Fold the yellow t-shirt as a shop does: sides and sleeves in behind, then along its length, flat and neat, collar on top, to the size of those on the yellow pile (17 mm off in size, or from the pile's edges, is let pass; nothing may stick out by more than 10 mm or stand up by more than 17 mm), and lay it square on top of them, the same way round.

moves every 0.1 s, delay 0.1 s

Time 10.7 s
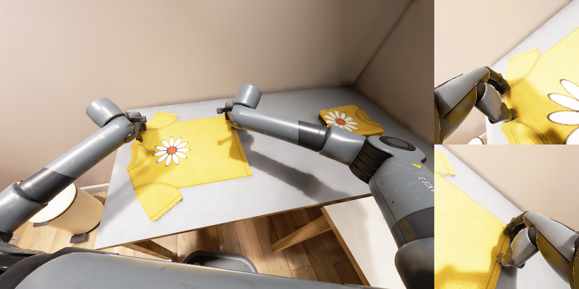C551 R513627383500600500481500598047t517515623i526578625m506578625r485579621e585574298 L420627364500600499519499402047t517485624i526422625m506421625r485421621e384589260

R501504500 L500504500
R500502500
hold
hold
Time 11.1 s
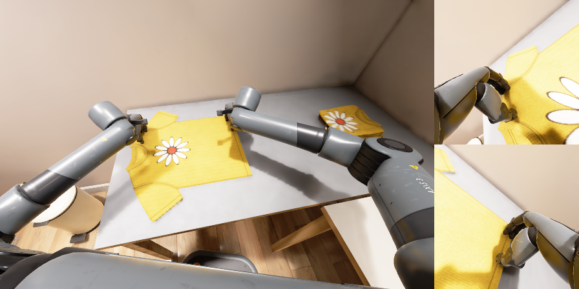C551 R513629383500600500481500598047t517515623i526578625m506578624r485579621e585575298 L420629364500600500519500402047t517485624i526422625m506421625r485421621e385590260

R500502500 L500503500
L501505500e499499499
Ri500501500
L501504500500500500500i500500499
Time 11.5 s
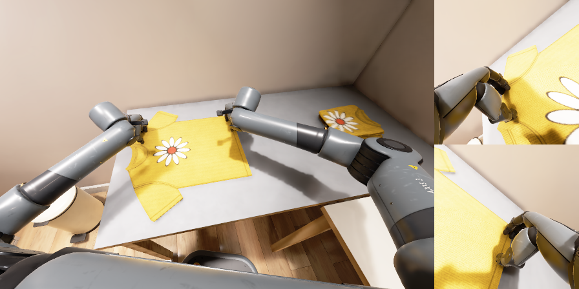C551 R513629384500600500481500598047t517515623i526578625m506578624r485579621e585575298 L420630365500600500520500402047t517485624i526422625m506422625r485421621e384590260

Lm500500499
R500502500 L500503500
Li500499500
Rt500501500i500499500r500499500 Lt501499500r500501500
R500502500500500500500t500505500i500497500m500499500r501494500 L500503500500500500500t501497500i500501500r501506500
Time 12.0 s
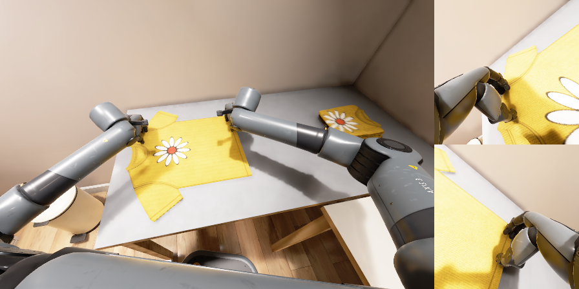C551 R513629384500600500481500598047t517515623i526578625m506578624r485579621e585575298 L420630365500600500519500402047t516485623i526422624m506422624r485421621e384590260

R500502500501500500500t501514498i499492499m500496499 L500503500501500500500t501487499i500506500m500503500
R500502500501500500500t502526494i499486497m500492498r500495500 L500503500502500500500t502475495i499513498m500507499
R500502500501500500500t503535489i498480496m500489498r500496500 Lt504463489i498520496m500511498r500502500
Rt502524492i499485497m500490499r500495500 Li499518496m500511498r500505500
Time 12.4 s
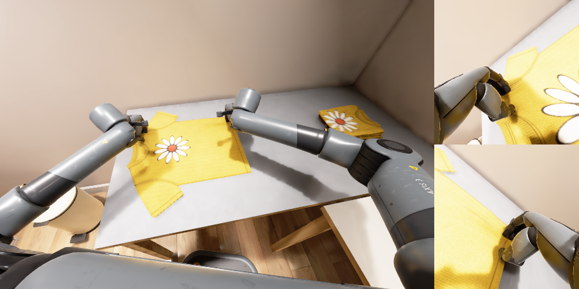C551 R513630383500600501481498598021t518533620i525568623m506573623r485573621e585575297 L420630364500600502519502402024t517469621i526431623m506426623r485427621e384590259

Rt500507499i499493499r501493500 L500501500t501488496i499509498m500508499r501507500
R501500500t499496503i500498500m500497501r501493500 Lt499503502i500503500m500504500r501508500
Rt499493504i500500501m500499501r500496500 Lt499506503i500501500m500501501r500504500
Rt499487504i500505501m500503501r500501500 Lt499514505i500496501m500498501r500499500
